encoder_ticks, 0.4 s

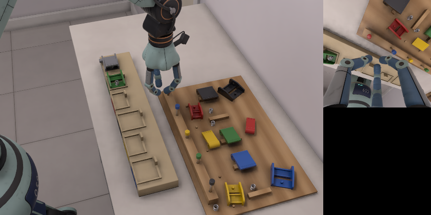R joints -17 21 107 -7 46 108, 436 123 106, 0 -5 -100, 6 -100 5, 16, tips 0 -21 147, 12 7 146, -11 7 146. Torso joints 280. Base. Camera 273 -580 794, 16 67 -73, 97 -23 0
1854,2289,3266,1966,2570,3280,16,0,-21,147,12,7,146,-11,7,146,280,0,0,2048

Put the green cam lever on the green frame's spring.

1937,2347,3157,1952,2612,3203,16,0,-22,146,12,8,146,-11,7,146,280,0,0,2048
